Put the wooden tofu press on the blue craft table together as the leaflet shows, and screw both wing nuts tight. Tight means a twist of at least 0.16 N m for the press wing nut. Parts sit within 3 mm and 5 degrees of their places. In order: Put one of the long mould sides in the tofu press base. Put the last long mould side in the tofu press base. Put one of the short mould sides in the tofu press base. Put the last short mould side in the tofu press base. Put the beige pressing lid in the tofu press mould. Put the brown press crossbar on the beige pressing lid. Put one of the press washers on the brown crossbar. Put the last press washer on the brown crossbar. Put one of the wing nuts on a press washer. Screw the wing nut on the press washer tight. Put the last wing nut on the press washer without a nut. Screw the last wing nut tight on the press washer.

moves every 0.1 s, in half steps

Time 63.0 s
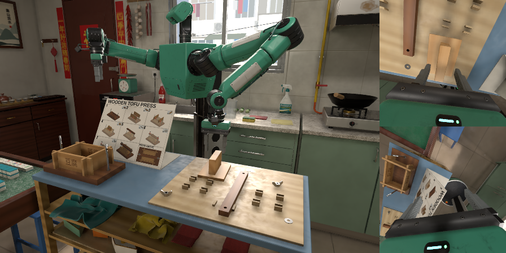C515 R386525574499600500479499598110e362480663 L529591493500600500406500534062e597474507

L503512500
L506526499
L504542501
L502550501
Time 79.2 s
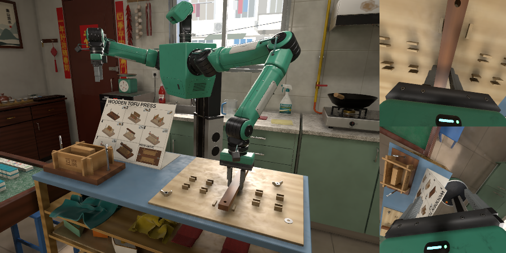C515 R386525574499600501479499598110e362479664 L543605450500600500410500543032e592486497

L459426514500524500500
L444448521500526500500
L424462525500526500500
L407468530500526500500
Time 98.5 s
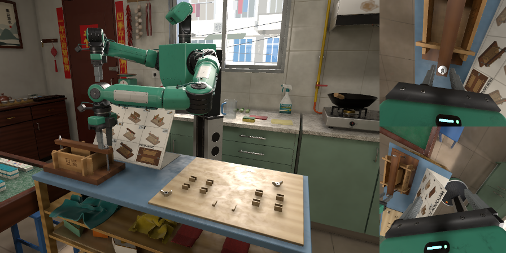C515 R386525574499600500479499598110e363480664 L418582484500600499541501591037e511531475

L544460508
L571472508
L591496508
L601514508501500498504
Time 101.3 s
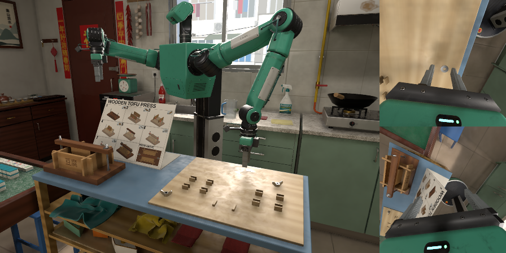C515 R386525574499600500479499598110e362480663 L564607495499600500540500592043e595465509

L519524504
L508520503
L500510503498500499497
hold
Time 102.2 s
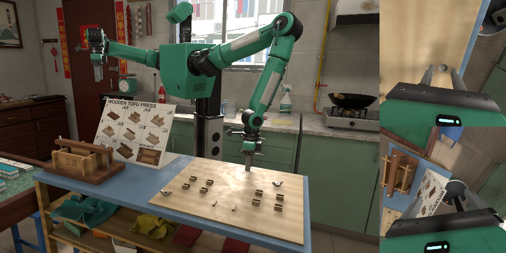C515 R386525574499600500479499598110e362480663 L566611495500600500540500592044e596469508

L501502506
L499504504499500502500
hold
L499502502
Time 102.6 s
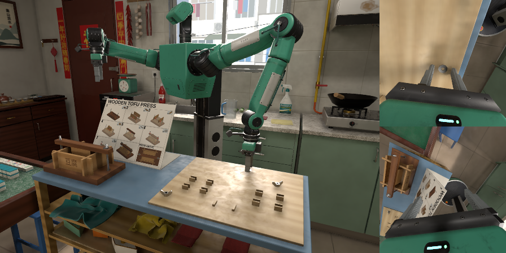C515 R386525574499600500479499598110e362480663 L566612495500600500540500592044e596470508

L500502503
L500502503
L500502503
L500504503
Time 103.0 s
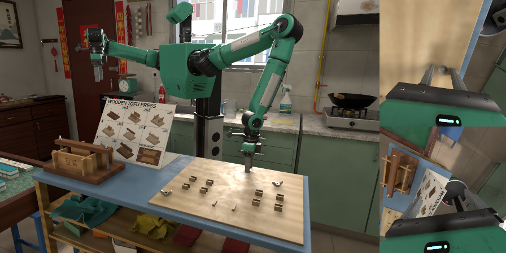C515 R386525574499600500479499598110e362480663 L566613495500600500540500592044e596470507

hold
L500502503
L500498503
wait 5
L502498504
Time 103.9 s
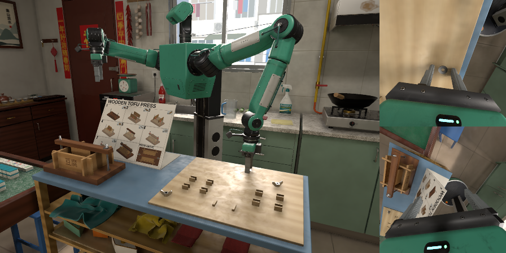C515 R386525574499600500479499598110e362480663 L566613495500600500540500592044e596471507

L502498504500500500460
L500498503500500500460
L500498503500500500460
L500498503500500500478
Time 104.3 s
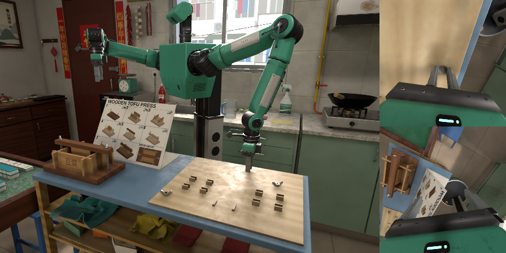C515 R386525574499600500479499598110e362480663 L566613495500600500540500592022e596471507

hold
hold
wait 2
L500482503
L493464502
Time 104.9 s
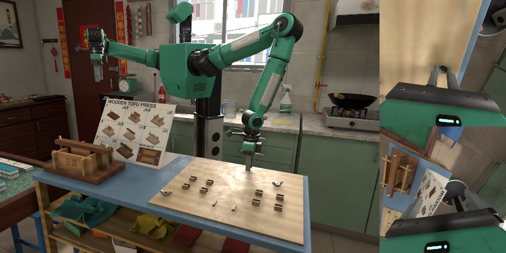C515 R386525574499600501479499598110e362480663 L566611495500600500540500592021e596469507

L464454501
L431456498
L410468497
L400480497
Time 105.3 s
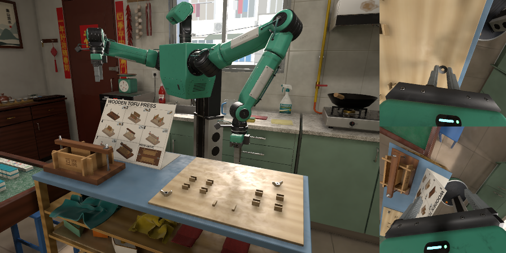C515 R386525574499600500479499598110e362480663 L551603495500600500540500592021e595467509

L391482498
L386480499
L387480500
L389480504
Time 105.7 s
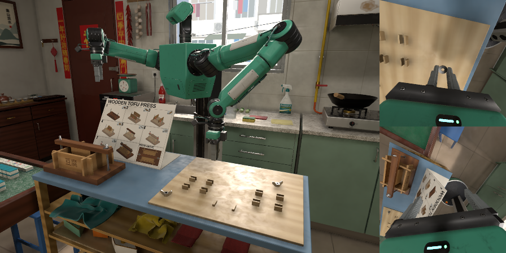C515 R386525574499600501479499598110e362480663 L526599495500600500540500592021e593477501

L394484501
L395486496
L395488494
L390486493
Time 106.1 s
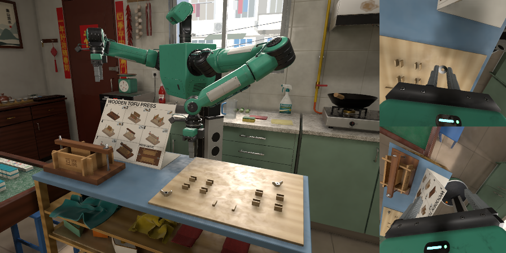C515 R386525574499600500479499598110e362480663 L503597494500600500540500592021e585492490

L392482497
L396480502
L395480506
L393480510
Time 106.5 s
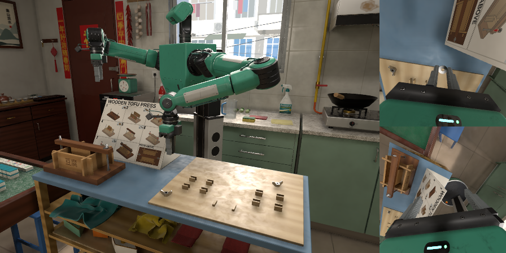C515 R386525574499600500479499598110e362480664 L480593494500600501540500592021e571509481

L391480508e404568465
L392480507e397558470
L393478510e395552476
L392478514e388550483
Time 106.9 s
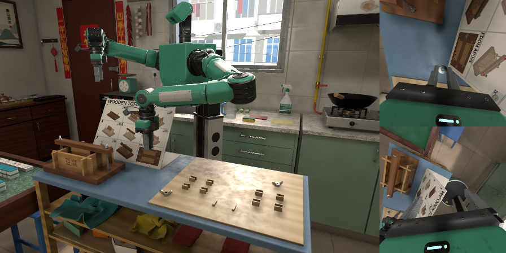C515 R386525574499600501479499598110e362480664 L456589496500600501540500592021e549522475

L389482514e384542488
L390486513
L393486512
L396484512
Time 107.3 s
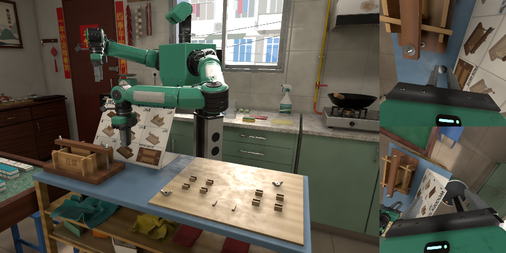C515 R386525574499600501479499598110e362480663 L433586498500600501540499592021e525530474

L396484512
L395484514
L392482517
L394482518
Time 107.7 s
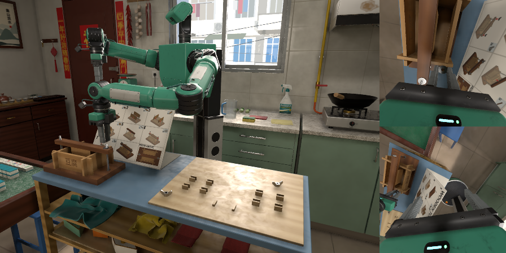C515 R386525574499600500479499598110e363480663 L409583501500600501540499592021e502533478

L393480520
L396480522
L399482522
L397484520
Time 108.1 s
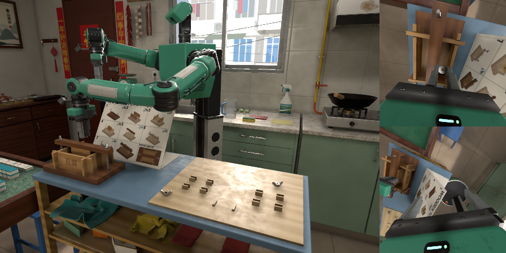C515 R386525574499600500479499598110e363480664 L387579506500600501540499592021e480531486

L397482520
L397480520
L401480518
L414482515
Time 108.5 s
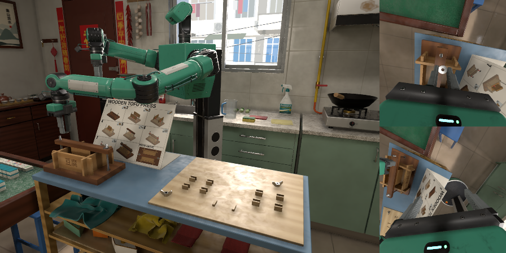C515 R385525574499600500479499598110e363479664 L364575510501600501540499592021e459526499

L447498508
L478514503
L498514499499500502500
L504504498
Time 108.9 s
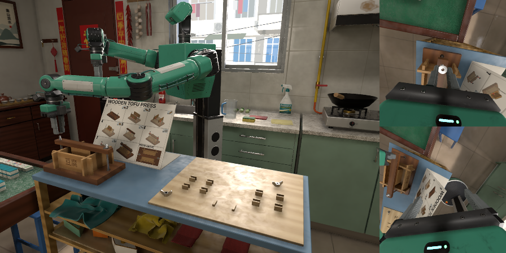C515 R386525574499600500479499598110e363479664 L359577511500600500540500592021e452525505

hold
hold
hold
hold
hold
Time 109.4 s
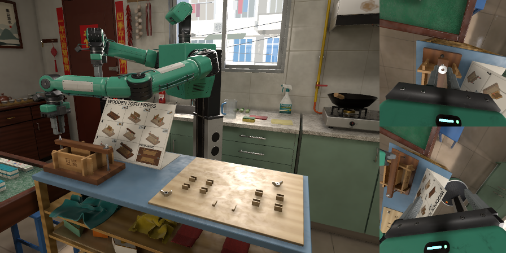C515 R385525574499600500479500598110e363480664 L359577511500600500540500592021e453525505

L504498501
hold
hold
hold
L504504498
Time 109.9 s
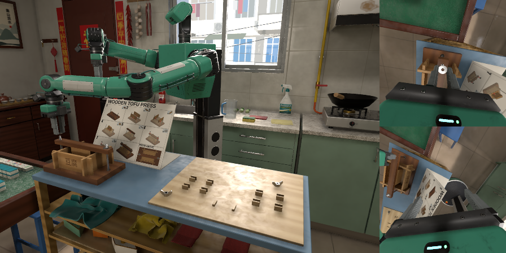C515 R386525574499600500479500598110e362480664 L359577511500600500540500592021e453525505

L502512497
L502514497
L503510500
L503510500
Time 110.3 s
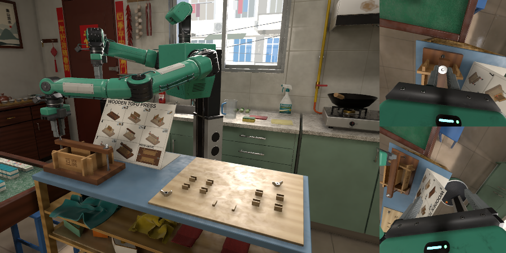C515 R386525574499600500479500598110e362480664 L359580510500600500540500592022e453526505

L503514500
L503520500
L503514500
L504508501
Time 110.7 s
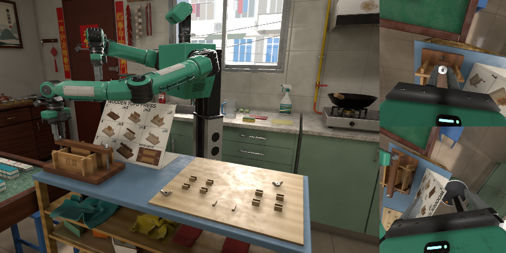C515 R385525574499600500479500598110e363480664 L359584510500600500540500592022e453528506

L504502501
hold
hold
L502498501500500500515
hold
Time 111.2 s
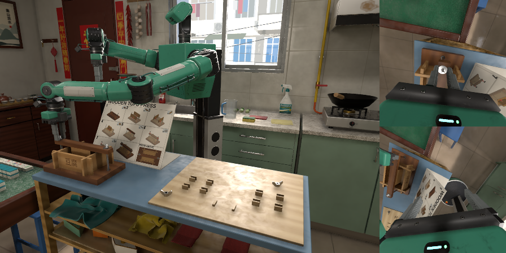C515 R386525574499600500479500598110e363480664 L359584510500600500540500592027e453528506

hold
hold
L504496501
L503480500
L505464496
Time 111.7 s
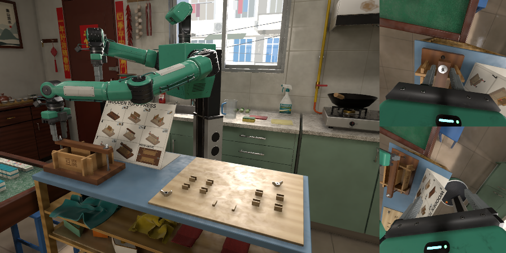C515 R386525574499600500479499598110e362480664 L359583510500600500540500592037e453527506

L526458479499498502500
L550464457500496500500
L562486434502494501500
L566506422500494500504
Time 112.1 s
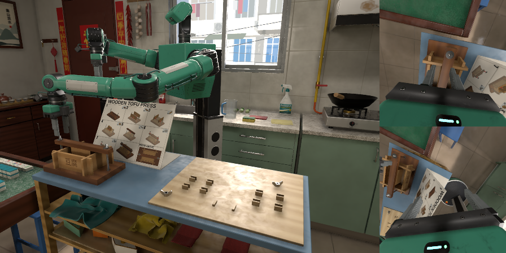C515 R386525574499600500479500598110e362479664 L367576501499600500538501593037e461525497

L573518420501494498500
L575516424500494500500
L578518426500494500500
L581518426500494500500
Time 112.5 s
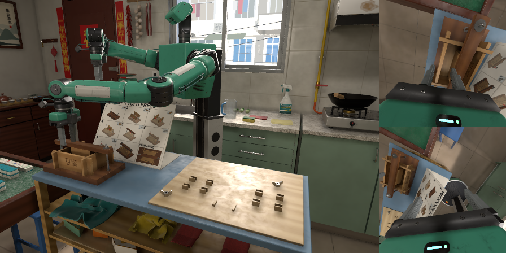C515 R386525574499600500479499598110e363480664 L383580484499600500534501594041e477527486

L584516425
L584514428500496500500
L588516433500494500500
L590518440501494498500
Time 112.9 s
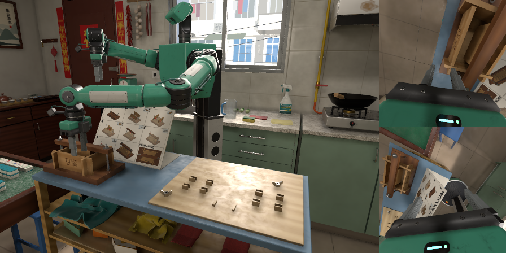C515 R386525574499600500479499598110e363480664 L401584468499600500530501595041e494528479

L595518446501494498500
L599516452500494500500
L602516457498494499500
L602514461498494499504
